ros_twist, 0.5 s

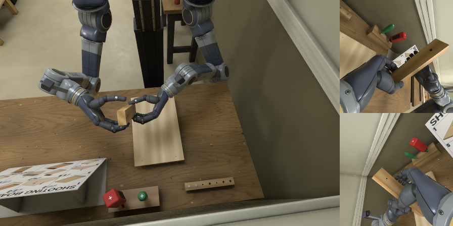R 520 -103 330, 0 100 0, 88 0 -48, 64, tips 15 8 124, 21 89 125, 4 86 125, -12 85 122, -28 85 109. L 477 -84 259, 0 -100 0, -86 0 51, 33, tips 17 -23 124, 19 -71 126, 4 -71 125, -13 -70 121, -27 -66 109. Base. Camera 790 1 819, -45 7 -89, 12 99 2

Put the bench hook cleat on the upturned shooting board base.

right_twist: {linear: {x: -0.003, y: -0.073, z: 0.000}, angular: {x: 0.00, y: 0.00, z: 0.00}}
right_gripper: {position: 0.060}
right_thumb: {thumb_x: 0.000, thumb_y: 0.000, thumb_z: 0.000}
right_index: {index_x: 0.000, index_y: -0.002, index_z: 0.000}
right_middle: {middle_x: 0.000, middle_y: -0.002, middle_z: -0.001}
right_ring: {ring_x: 0.000, ring_y: 0.000, ring_z: 0.000}
right_little: {little_x: 0.000, little_y: 0.000, little_z: 0.000}
left_twist: {linear: {x: 0.000, y: 0.034, z: 0.003}, angular: {x: -0.01, y: 0.02, z: -0.02}}
left_gripper: {position: 0.018}
left_thumb: {thumb_x: -0.002, thumb_y: -0.001, thumb_z: 0.000}
left_index: {index_x: 0.000, index_y: 0.000, index_z: 0.000}
left_middle: {middle_x: 0.000, middle_y: 0.000, middle_z: 0.000}
left_ring: {ring_x: 0.000, ring_y: 0.000, ring_z: 0.000}
left_little: {little_x: 0.000, little_y: 0.000, little_z: 0.000}
cmd_vel: {linear: {x: 0.000, y: 0.000}, angular: {z: 0.000}}
